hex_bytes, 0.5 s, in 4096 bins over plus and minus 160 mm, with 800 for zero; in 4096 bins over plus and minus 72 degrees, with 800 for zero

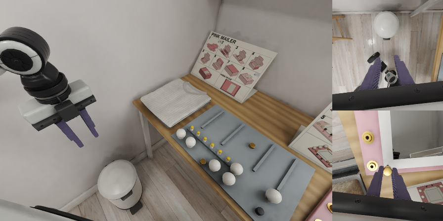R 754 503 -76, 0 100 0, -30 0 96, 22. L -236 362 233, 0 100 0, 69 0 72, 36. Base. Camera 586, 0 73 69, 100 0 0

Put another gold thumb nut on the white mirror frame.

7E68159007FA80C738DE2800800800800800800B8E800800800
